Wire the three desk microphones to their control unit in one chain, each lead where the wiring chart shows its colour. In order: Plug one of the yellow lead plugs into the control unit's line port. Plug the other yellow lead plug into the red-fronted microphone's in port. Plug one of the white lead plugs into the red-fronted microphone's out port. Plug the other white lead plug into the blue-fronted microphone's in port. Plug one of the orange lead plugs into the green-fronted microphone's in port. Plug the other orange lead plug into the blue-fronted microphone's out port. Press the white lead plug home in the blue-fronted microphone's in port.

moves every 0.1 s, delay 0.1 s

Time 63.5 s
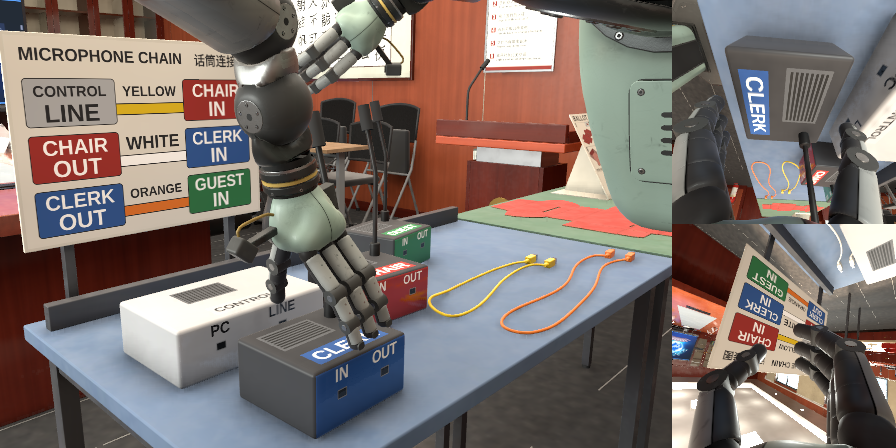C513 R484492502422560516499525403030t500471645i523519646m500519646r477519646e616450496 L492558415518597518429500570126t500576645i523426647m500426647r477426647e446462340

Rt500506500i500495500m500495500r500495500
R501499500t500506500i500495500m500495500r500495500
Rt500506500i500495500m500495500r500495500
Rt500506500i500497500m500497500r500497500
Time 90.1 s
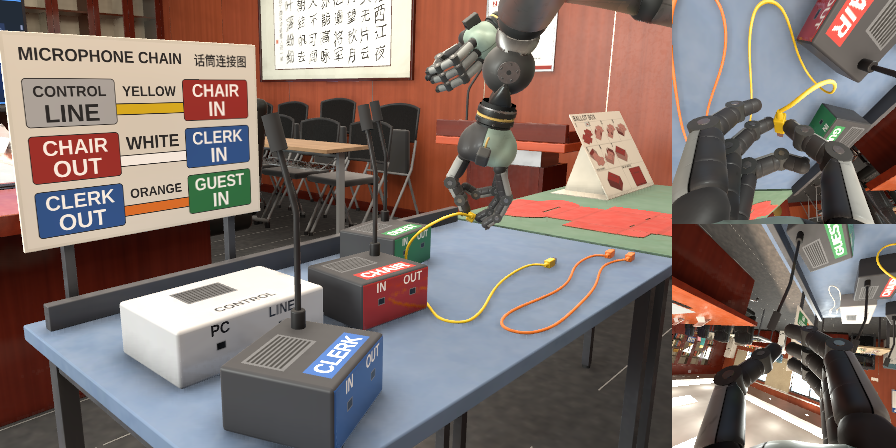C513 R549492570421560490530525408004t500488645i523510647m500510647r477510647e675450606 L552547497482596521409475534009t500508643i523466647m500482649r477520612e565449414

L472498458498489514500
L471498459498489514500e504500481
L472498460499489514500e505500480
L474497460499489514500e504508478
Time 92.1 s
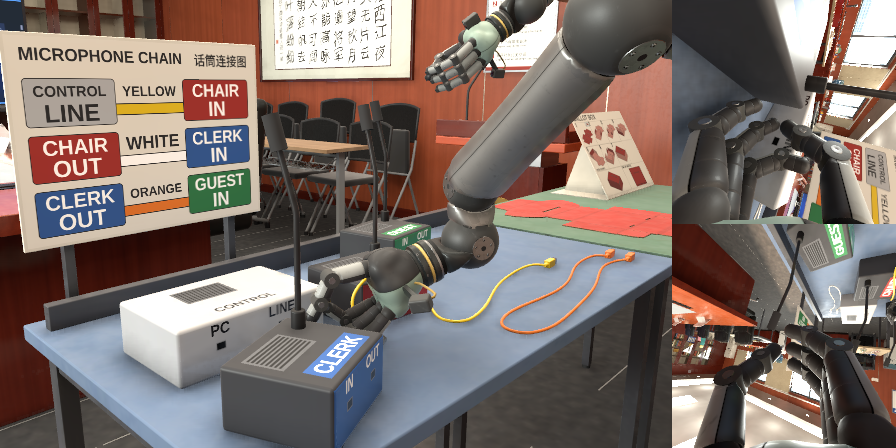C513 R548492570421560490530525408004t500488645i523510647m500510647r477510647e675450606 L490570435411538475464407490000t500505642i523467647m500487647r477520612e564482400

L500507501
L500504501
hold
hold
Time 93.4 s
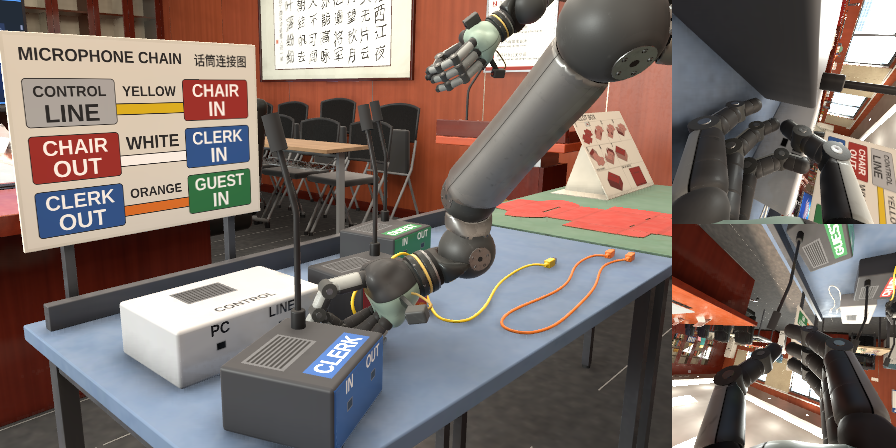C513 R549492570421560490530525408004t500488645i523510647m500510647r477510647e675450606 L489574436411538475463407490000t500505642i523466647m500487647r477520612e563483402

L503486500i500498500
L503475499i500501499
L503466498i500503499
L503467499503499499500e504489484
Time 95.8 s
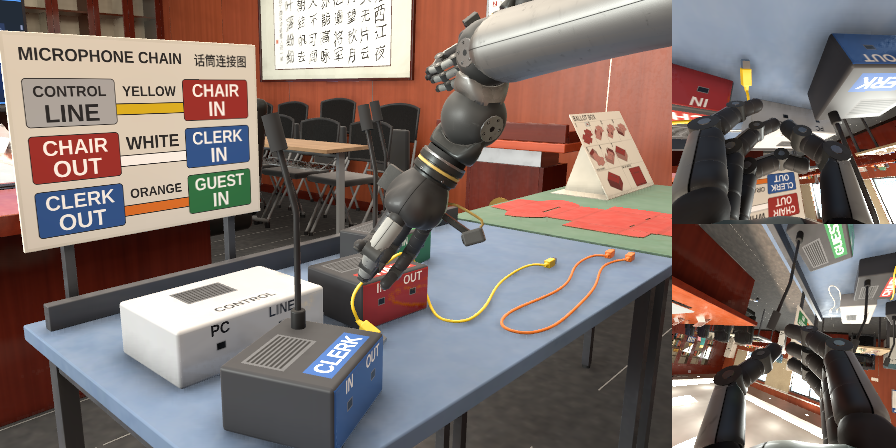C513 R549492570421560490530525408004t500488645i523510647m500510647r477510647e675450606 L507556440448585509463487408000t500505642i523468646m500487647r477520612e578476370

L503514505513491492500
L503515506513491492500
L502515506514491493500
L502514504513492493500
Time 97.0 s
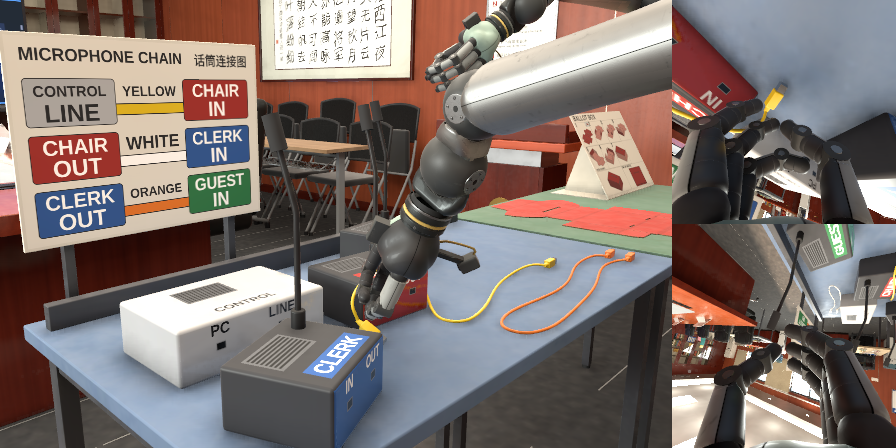C513 R548492570421560490530525408004t500488645i523510647m500510647r477510647e675450606 L509570445463588531492530405000t500505642i523468646m500487647r477520612e581482367

Lm500491499
Lm500491500
Lm500490500
Lm500488501
Lm500488500
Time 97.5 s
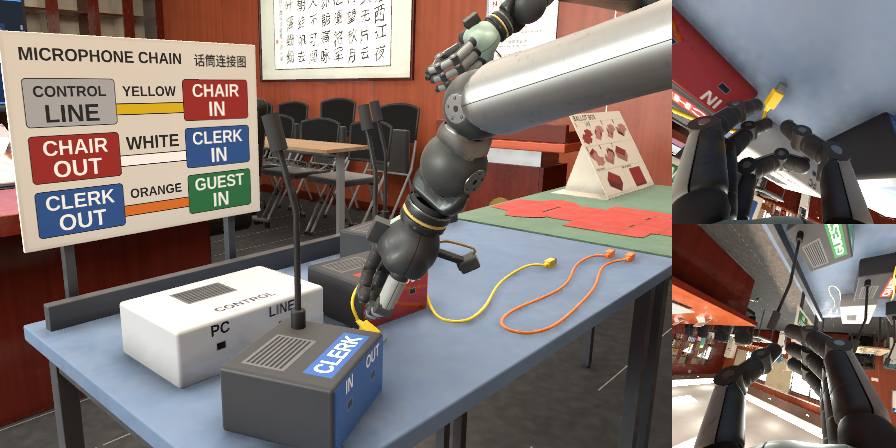C513 R548492570421560490530525408004t500488645i523510647m500510647r477510647e675450606 L509570445463588531492530405009t500505642i523468646m500478647r477520612e581482367

Lm500488500
Lm500490500
Lm500494500
hold
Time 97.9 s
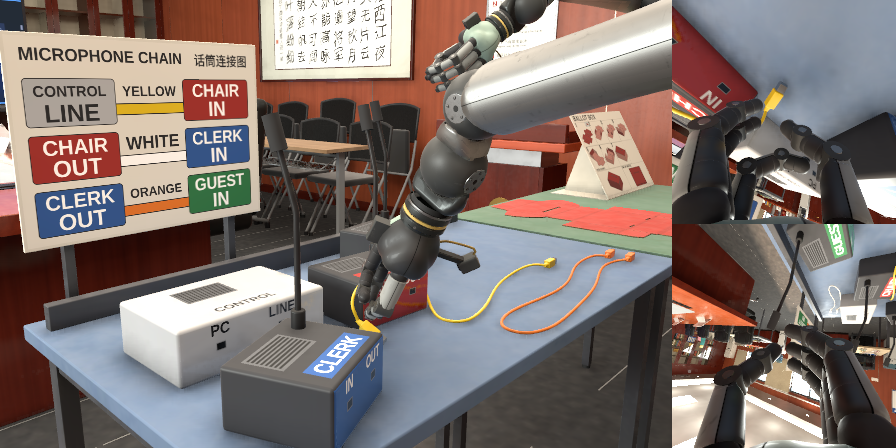C513 R548492570421560490530525408004t500488645i523510647m500510647r477510647e675450606 L509570445463588531492530405022t500505642i523468646m500465647r477520612e581482367

hold
L502500502497502502500
L502500503493503505500
L503501505490504508500
L505502507488504509500
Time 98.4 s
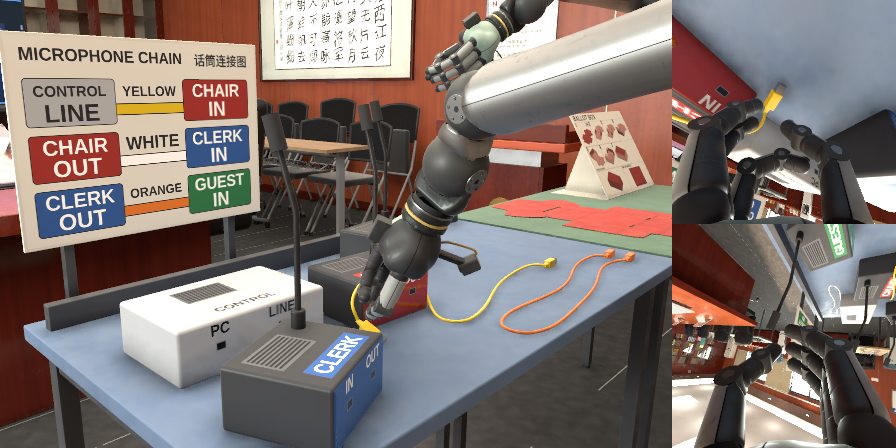C513 R548492570421560490530525408004t500488645i523510647m500510647r477510647e675450606 L509570445460588528489525404024t500505642i523468646m500463647r477520612e580482368

L505503507487504509500
L504502507487505510500
L504502507487505510500e488499516
L505503506487505510500
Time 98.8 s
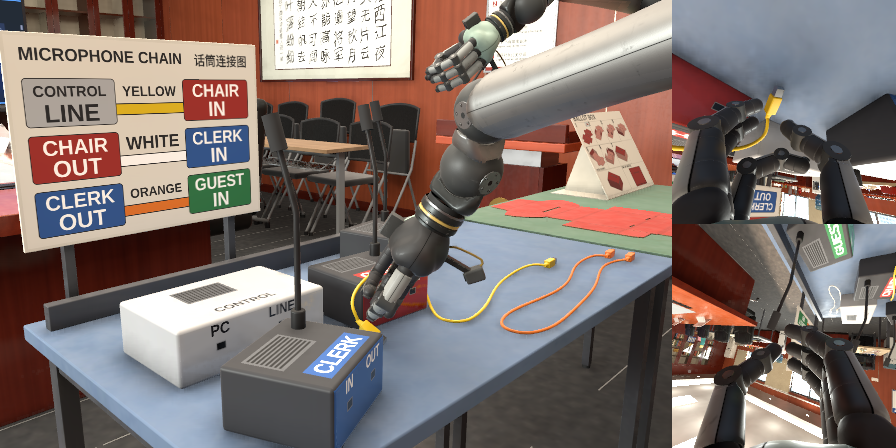C513 R548492570421560490530525408004t500488645i523510647m500510647r477510647e675450606 L510572448450585515480505402024t500505642i523468646m500463647r477520612e577484373

L504502506487505510500
L505503506487505509500
L504502506488504509500
L504503505488504509500
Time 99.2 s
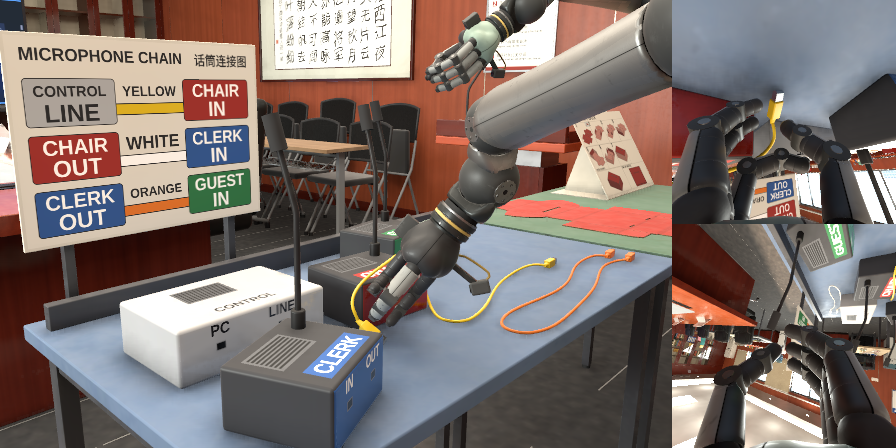C513 R548492570421560490530525408004t500488645i523510647m500510647r477510647e675450606 L512573450438579503473483405024t500505642i523468646m500463647r477520612e572484380

L503503504490504508500
L502501504492503506500
hold
L502499501499500501500
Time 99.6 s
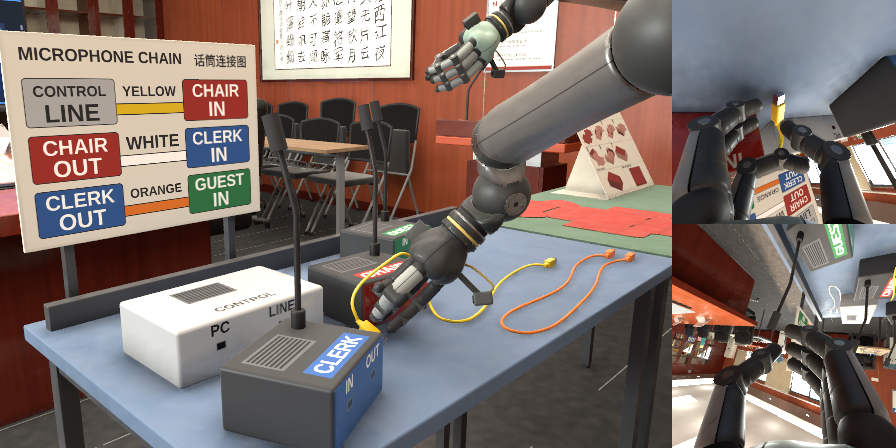C513 R548492570421560490530525408004t500488645i523510647m500510647r477510647e675450606 L512574452430571496471466411024t500505642i523468646m500463647r477520612e569487386

hold
L501499500
hold
hold
L503497500
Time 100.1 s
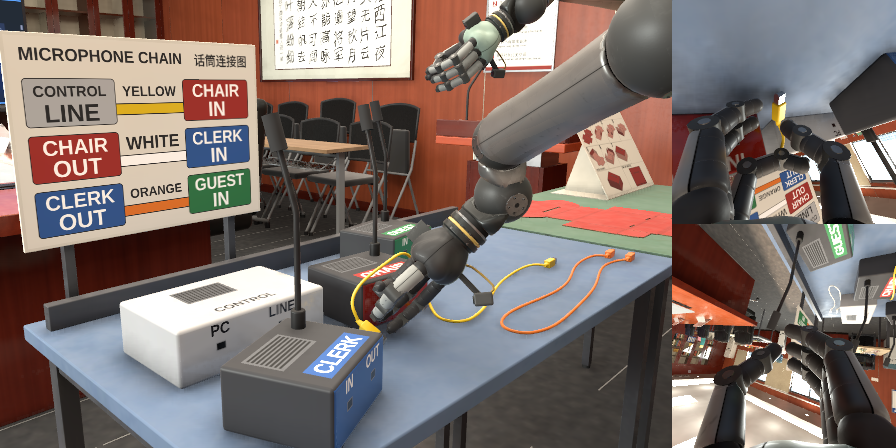C513 R548492570421560490530525408004t500488645i523510647m500510647r477510647e675450606 L512574452429570495471465411024t500505642i523468646m500463647r477520612e569487387

L505495499
hold
hold
L501498500
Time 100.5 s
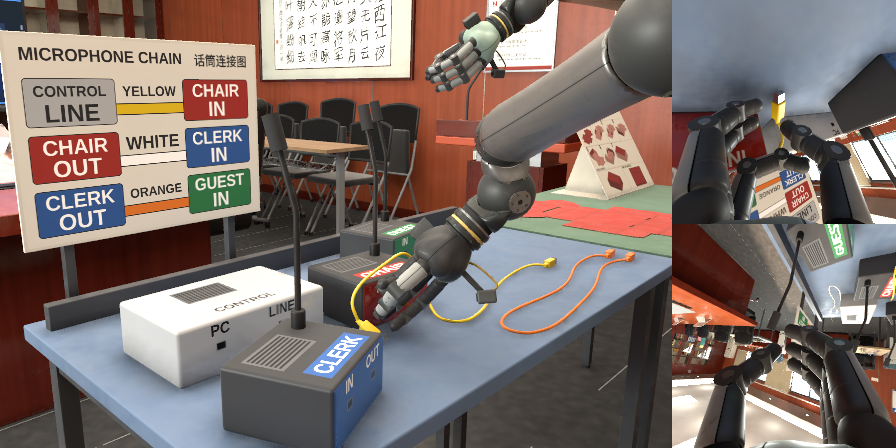C513 R548492570421560490530525408004t500488645i523510647m500510647r477510647e675450606 L513573452429570495471465411024t500505642i523468646m500463647r477520612e569487386

hold
hold
Lt500511503i500510500m500506500
Li500511500
Lt500510503i500516496
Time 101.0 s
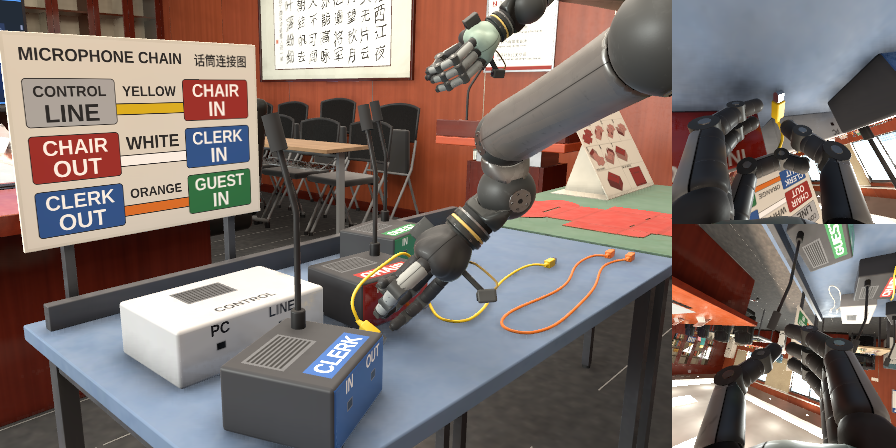C513 R548492570421560490530525408004t500488645i523510647m500510647r477510647e675450606 L513573452429570495471465411025t500505642i523468646m500463647r477520612e569487386

Li500516495
Li500516495
Li500515493
Li500514493
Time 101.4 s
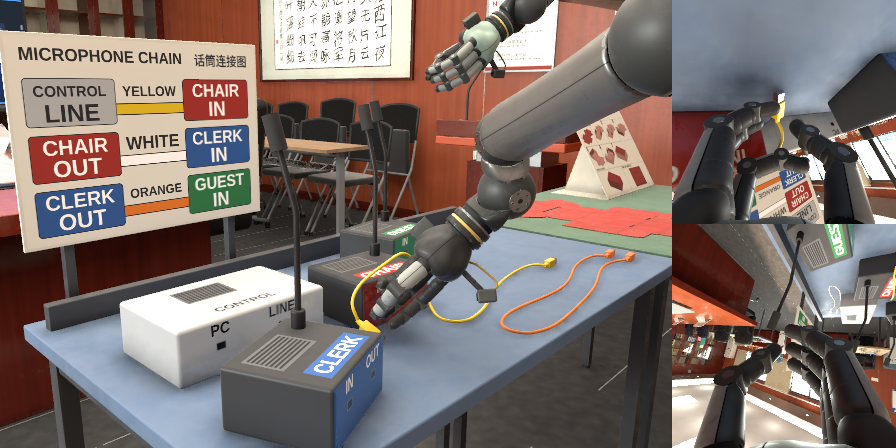C513 R548492570421560490530525408004t500488645i523510647m500510647r477510647e675450606 L513573452429570495471465411030t500516645i523489642m500468647r477520612e569487386

Li500514492
Li500513491
Li500512490
Li500511490
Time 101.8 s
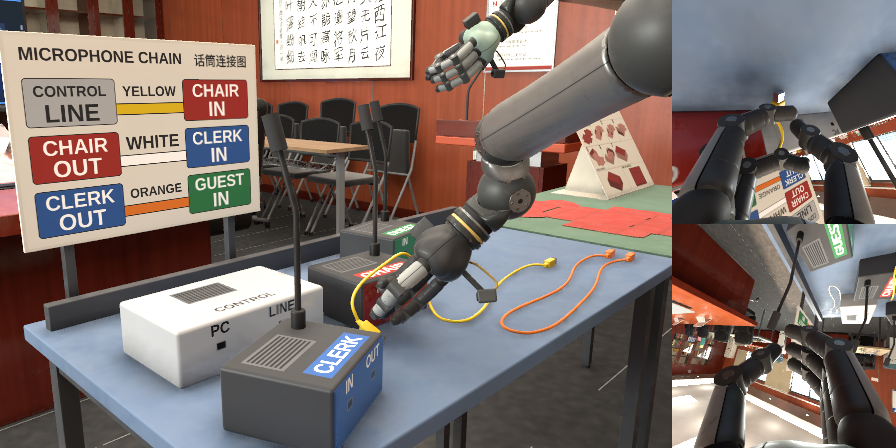C513 R548492570421560490530525408004t500488645i523510647m500510647r477510647e675450606 L513573452429570495471465411030t500516645i523506633m500468647r477520612e569487386

Li500508491
L500500500i500506492
L497503500i500503494
L494506501i500502494
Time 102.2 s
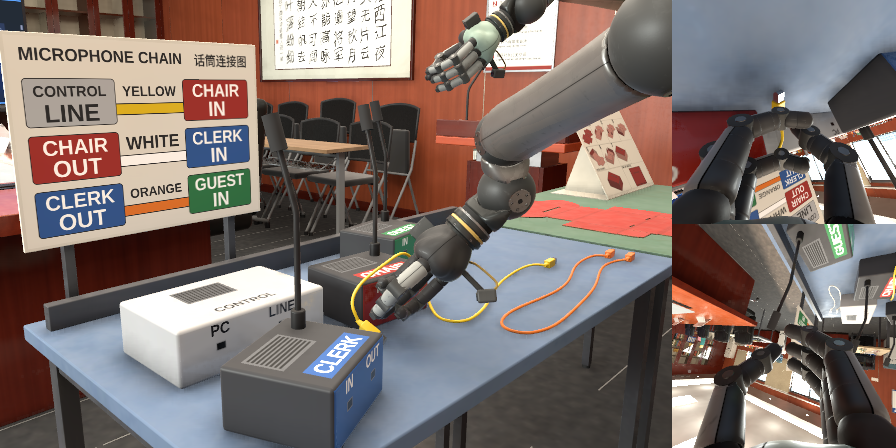C513 R548492570421560490530525408004t500488645i523510647m500510647r477510647e675450606 L513573452429570495471465411030t500516645i523517621m500468647r477520612e569487386

L493507501i500501495
L492508500i500501495
L493507499i500501496
L494505500
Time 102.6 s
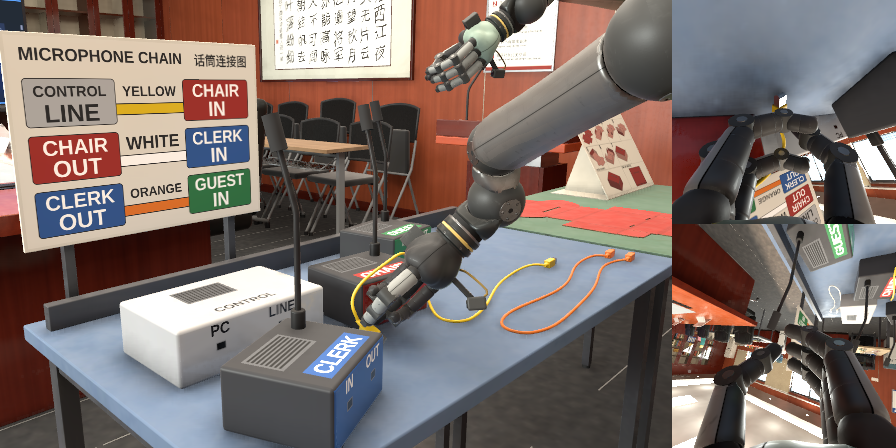C513 R548492570421560490530525408004t500488645i523510647m500510647r477510647e675450606 L510576452429570495471465411030t500516645i523519615m500468647r477520612e569488388

L497502500t500501500i500500499
L500500500t500497498
Lt500496497
hold
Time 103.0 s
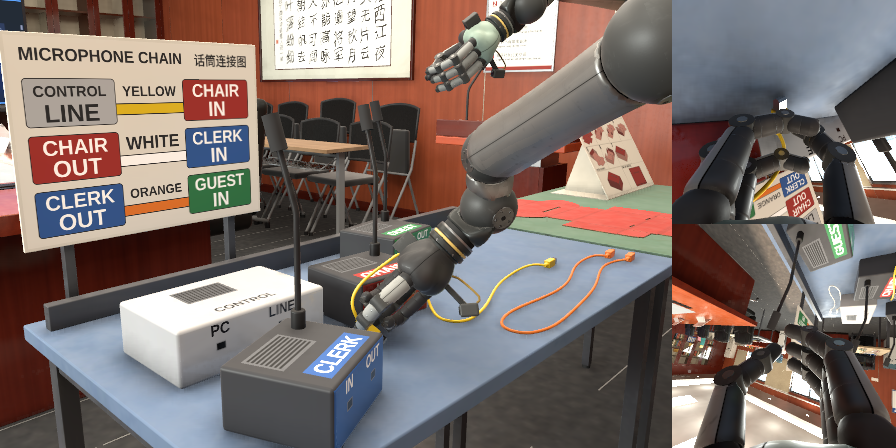C513 R548492570421560490530525408004t500488645i523510647m500510647r477510647e675450606 L508578452429571495471465411029t500515644i523520612m500468647r477520612e569488388

Lt500498497
Lt500498497
Lt500513501m500509500
Lt500511499m500508502
Lt500491496m500508501
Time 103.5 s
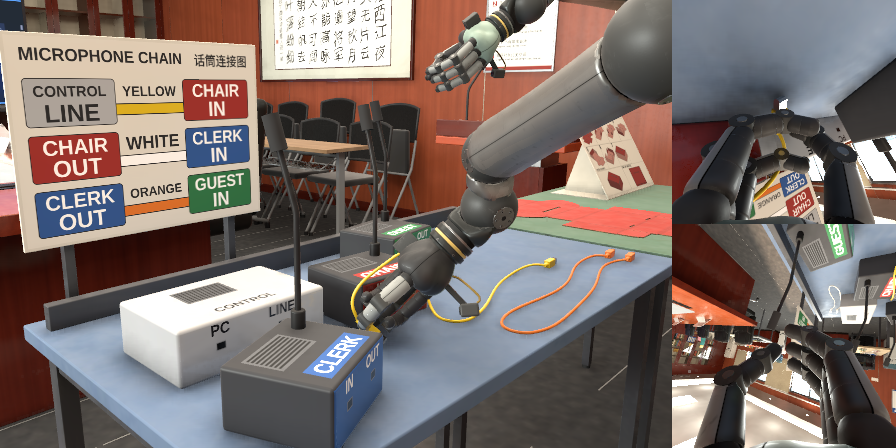C513 R548492570421560490530525408004t500488645i523510647m500510647r477510647e675450606 L508578452429570495471465411026t500516641i523520612m500472647r477520612e569488388

Lt500477491m500509500
Lm500511499
Lt500485493m500511499
Lt500483489m500512498
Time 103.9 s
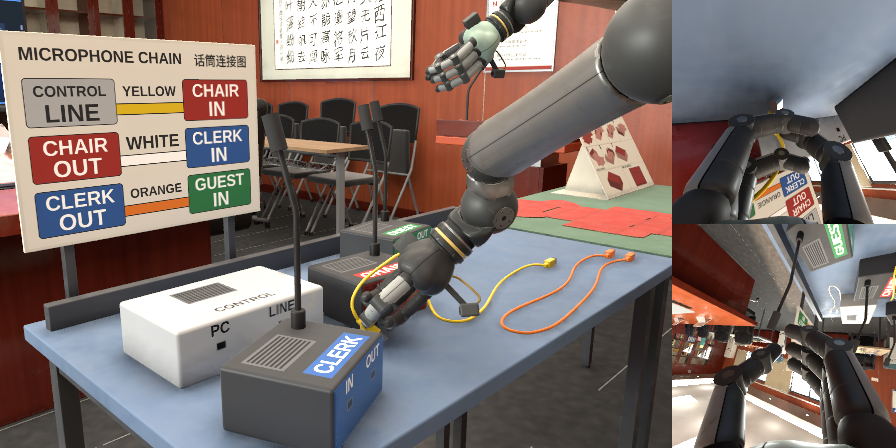C513 R548492570421560490530525408004t500488645i523510647m500510647r477510647e675450606 L508578452429570495471465411007t500502635i523520612m500477649r477520612e569488388

Lt500482488
Lt500481487m500515497
Lt500484487
Lt500488490
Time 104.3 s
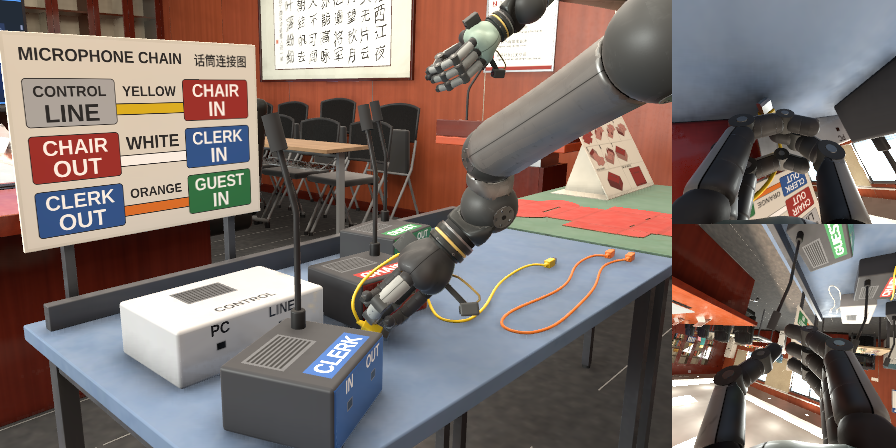C513 R549491570421560490530525408004t500488645i523510647m500510647r477510647e675450606 L508578452429570495471465411003t500491629i523520612m500471651r477520612e569488388

Lt500496494
Lt500512510
hold
hold
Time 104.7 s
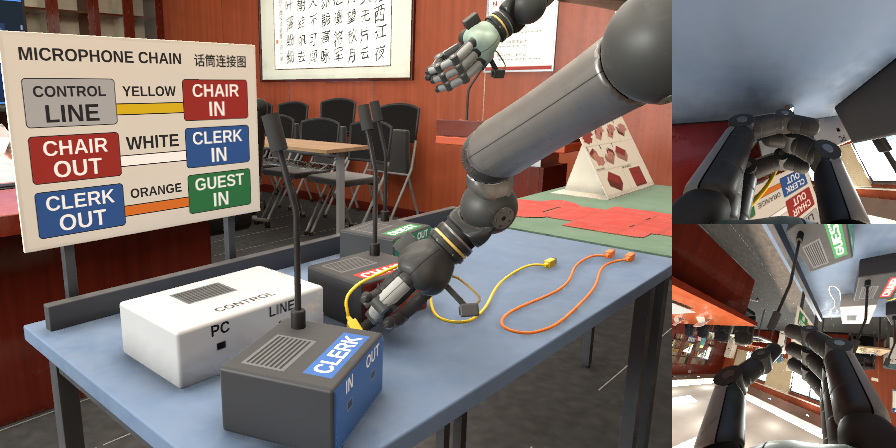C513 R548492570421560490530525408004t500488645i523510647m500510647r477510647e675450606 L508578452429571495471465411000t500488626i523520612m500487648r477520612e569488388

Lt500506506
Lt500503502
Lt500502500
Lt500501500
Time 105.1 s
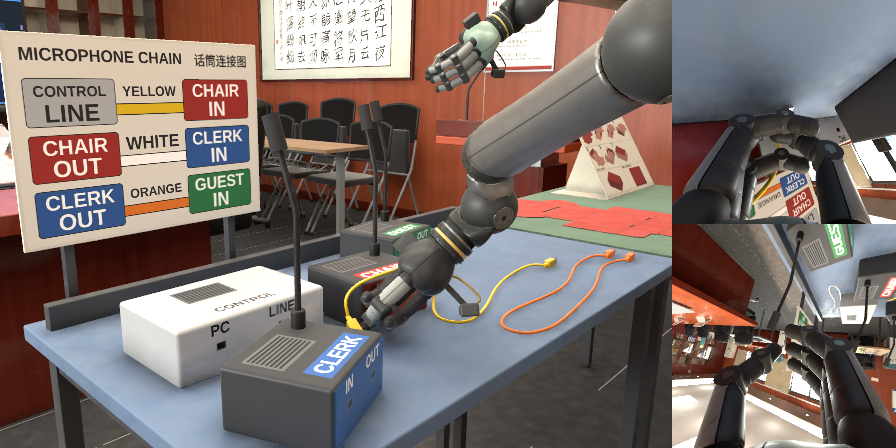C513 R548492570421560490530525408004t500488645i523510647m500510647r477510647e675450606 L508578452429570495471465411000t500494630i523520612m500488648r477520612e569488388

L505498496
L511497491
L518497486e505496488
L523496483t500501502
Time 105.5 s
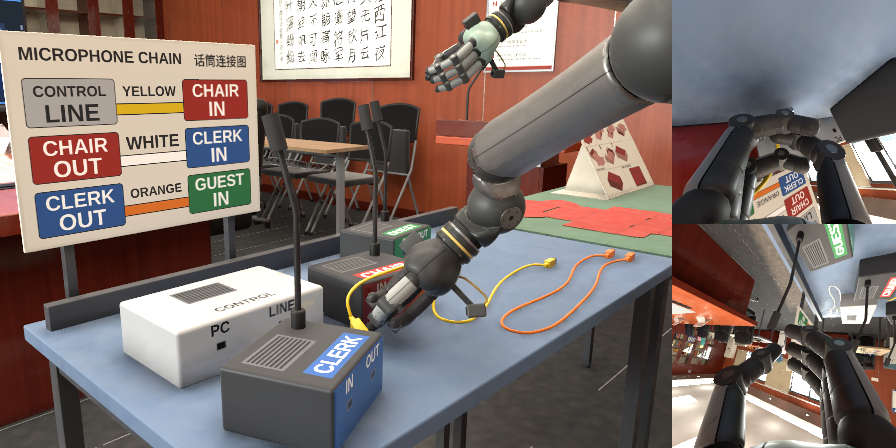C513 R548492570421560490530525408004t500488645i523510647m500510647r477510647e675450606 L511578450429570495471465411000t500494629i523520612m500488648r477520612e570488386

L525495481
L524494481500501499500
L520493482502502497500t500502503
L515490485504504494500
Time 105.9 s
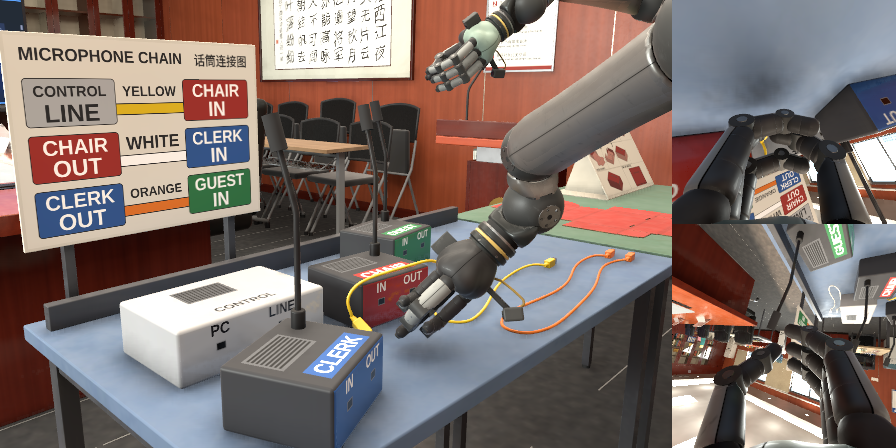C513 R548491570421560490530525408004t500488645i523510647m500510647r477510647e675450606 L521576442430571496470466411000t500494629i523520612m500488648r477520612e574486377

L511488488506506491500t500502503
L507487491507508489500
L505486492508509488500t500501500
L505486492508509487500
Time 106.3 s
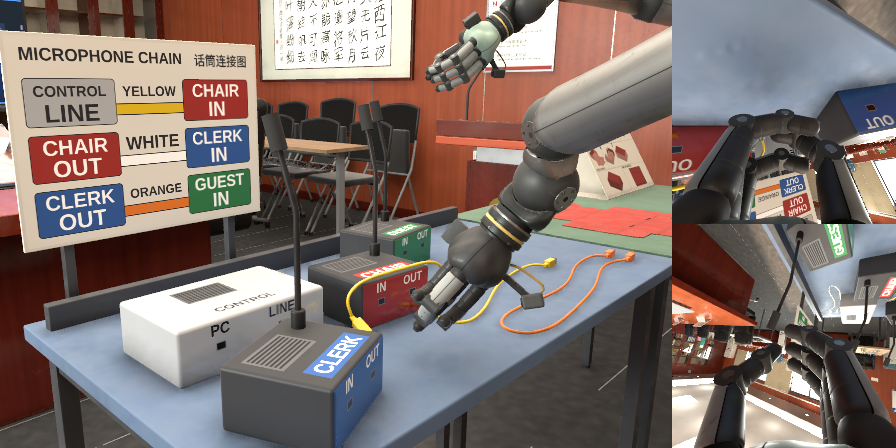C513 R548491570421560490530525408004t500488645i523510647m500510647r477510647e675450606 L525571437441580509457479412000t500494631i523520612m500488648r477520612e584482363

L505486492509509487500
L504486493509509487500
L504486493508509486500
L504486494508509486500
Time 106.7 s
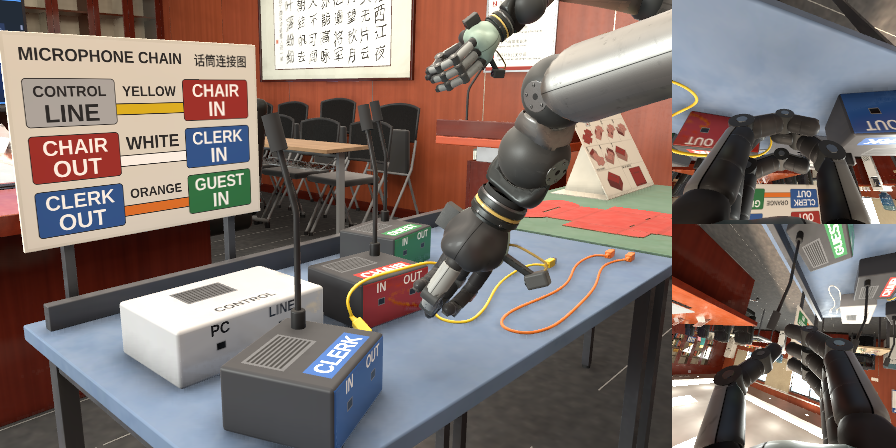C513 R548491570421560490530525408004t500488645i523510647m500510647r477510647e675450606 L527566434460588527443500418000t500495629i523520612m500488648r477520612e593478355

L504487494508508488500
L503489494507507490500t500501502
L503493496504505494500
L502496498502502497500t500501502
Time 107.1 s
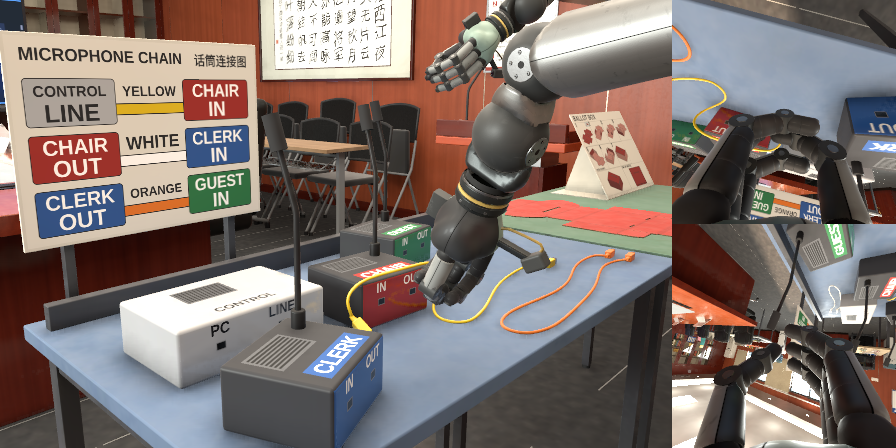C513 R548492570421560490530525408004t500488645i523510647m500510647r477510647e675450606 L528561432479589540436518425000t500495630i523520612m500488648r477520612e596477353

Lt500501502
L501499501t500501503
Lt500501502
Lt500501500
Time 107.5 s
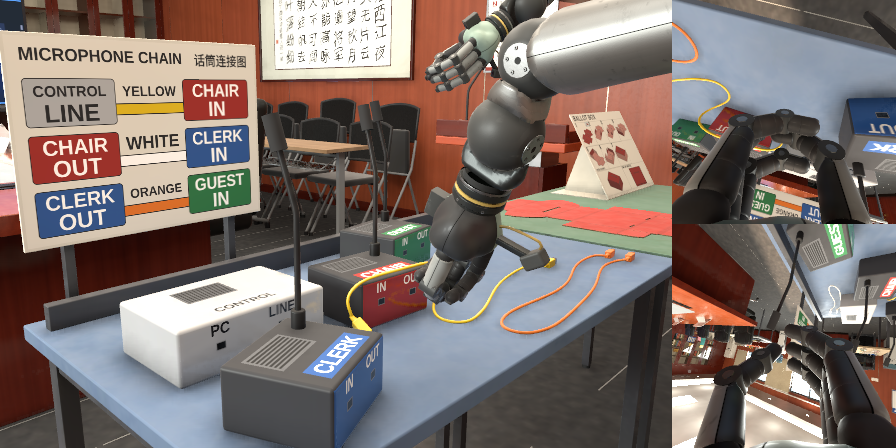C513 R548492570421560490530525408004t500488645i523510647m500510647r477510647e675450606 L529560431481589541435520426000t500495631i523520612m500488648r477520612e596477353

Lt500500499
Lt500501500i500493509m500493498
Li500491511m500493499
Li500490511m500492499
Lt500501501i500489510m500490500
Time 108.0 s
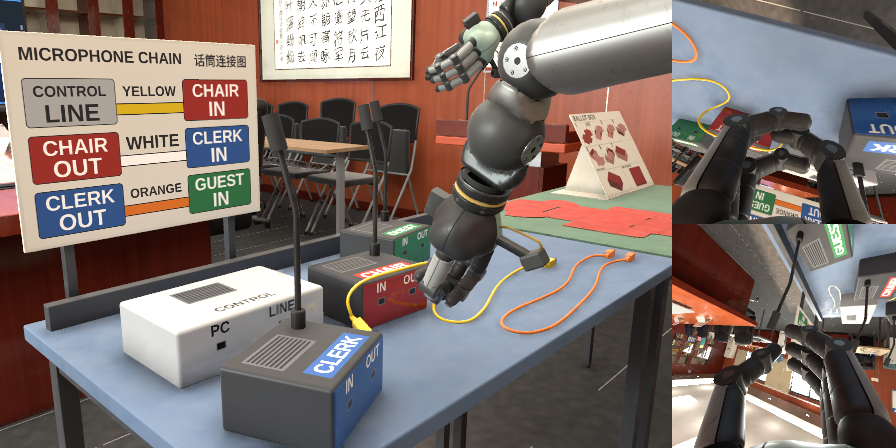C513 R548492570421560490530525408004t500488645i523510647m500510647r477510647e675450606 L529561431481589541436520426000t500495630i523513621m500483647r477520612e595477353

Lt500501501i500488509m500489500
Lt500501502i500488509m500489500
Li500487508m500488500
Lt500503503i500486507m500490499
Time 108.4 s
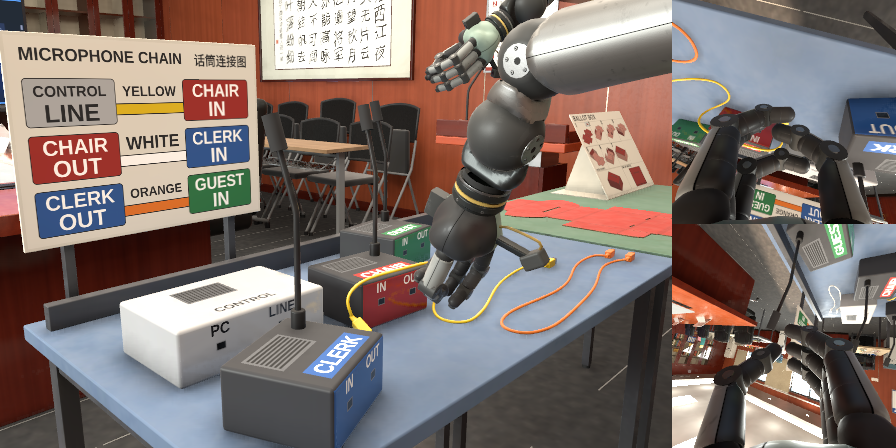C513 R548492570421560490530525408004t500488645i523510647m500510647r477510647e675450606 L529561431481589541436520426008t500496634i523499632m500470647r477520612e595477353

Lt500506507i500486507m500494500
Li500485506m500497500
Li500485505
Li500486504
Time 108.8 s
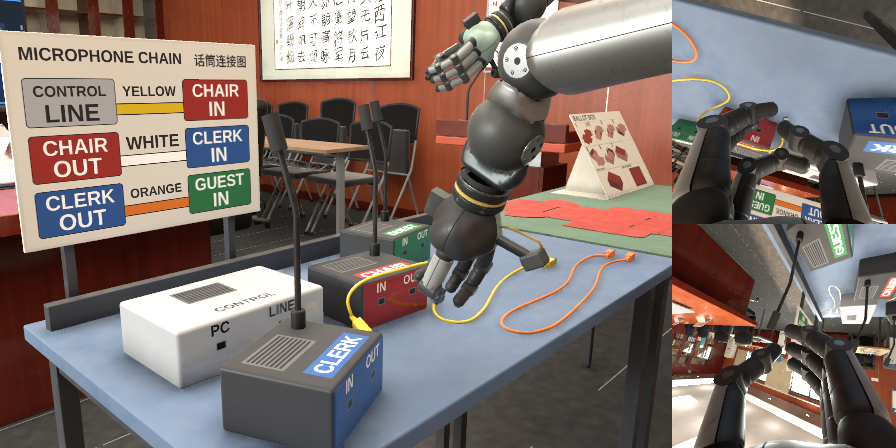C513 R548492570421560490530525408004t500488645i523510647m500510647r477510647e675450606 L529561431481589541436520426021t500502640i523482641m500463647r477520612e595477353

Li500490504
L498501502i500493503
L492505505501500500500i500494503
L485509509503501500500
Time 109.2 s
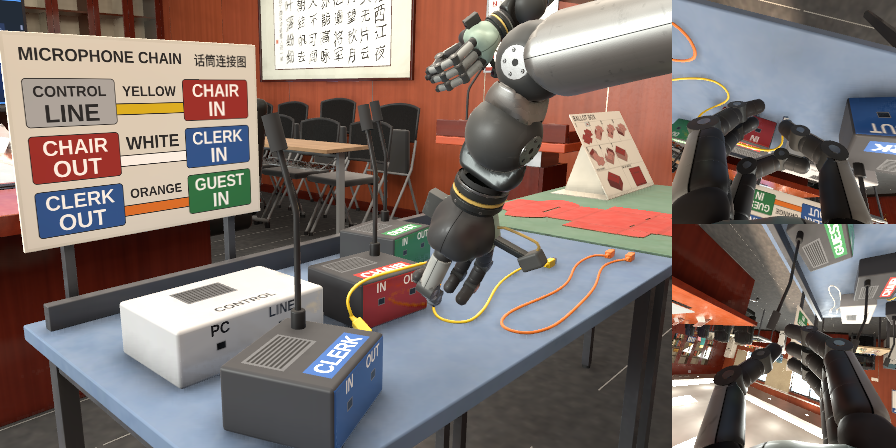C513 R548491570421560490530525408004t500488645i523510647m500510647r477510647e675450606 L528561432481589541435520426023t500503641i523469645m500463647r477520612e595477353

L479510513504501500500i500497501
L476511515504501500500
L474510515505501500500e479501520
L475510515505501500500
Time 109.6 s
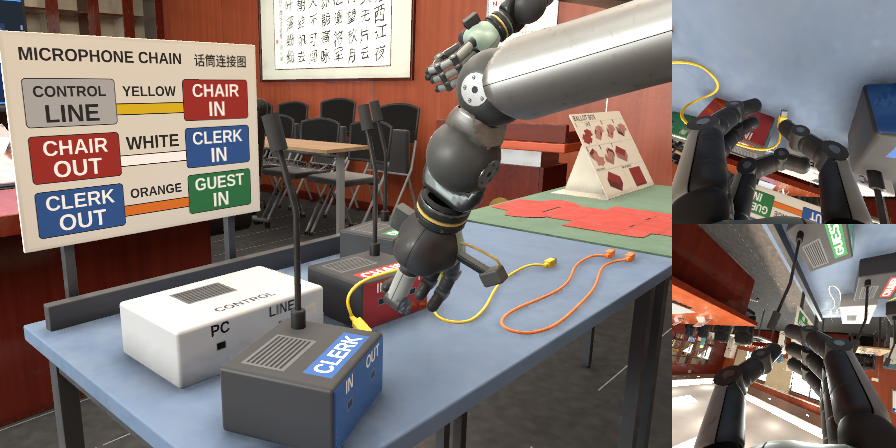C513 R548492570421560490530525408004t500488645i523510647m500510647r477510647e675450606 L518566438482587546434525429023t500503642i523466647m500463647r477520612e588479359

L476509515504501501500
L481510513503501500500
L484507511503501500500
L490504507
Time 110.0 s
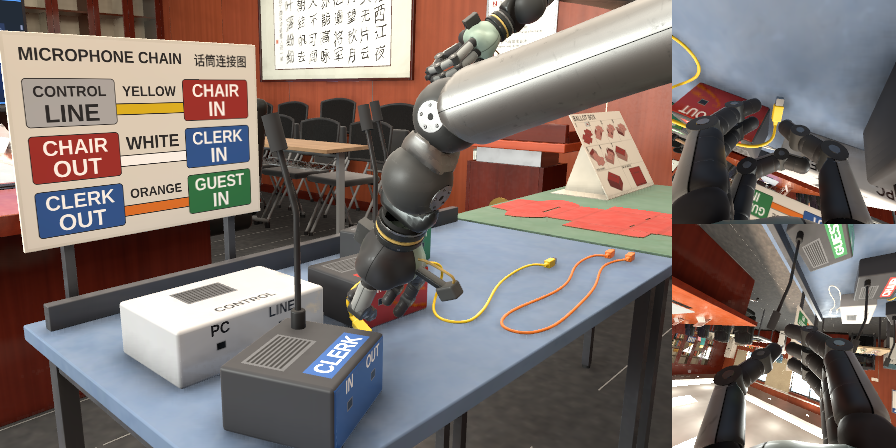C513 R548492570421560490530525408004t500488645i523510647m500510647r477510647e675450606 L508571444484584552433529431023t500503642i523466647m500463647r477520612e580480368

L497501503501500501500
L501499500
hold
hold
